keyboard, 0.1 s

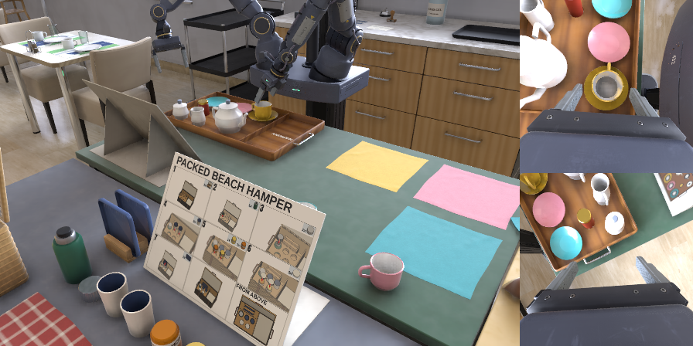R -389 518 1783, 20 93 -32, -87 2 -48, 109. L 3 597 1611, -39 86 32, 64 0 77, 88. Base. Camera 711, -2 51 86, 100 3 0

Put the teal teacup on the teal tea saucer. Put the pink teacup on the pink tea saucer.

R> d6 r3 s14 i1 e3 x3 L> d3 r9 s11 q1
